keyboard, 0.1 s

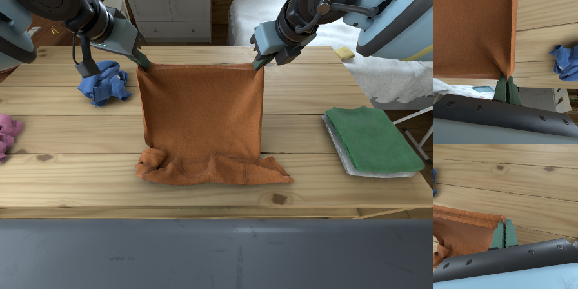R 110 245 396, -21 85 48, 92 1 38, 4. L -188 241 397, 21 85 49, -92 0 38, 4. Base. Head 0 58. Camera 1261, 0 85 53, 100 0 0

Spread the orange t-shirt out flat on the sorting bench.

R> d3 r20 s10 i1 q3 j1 x4 L> d3 r19 s10 i1 e3 l1 x4
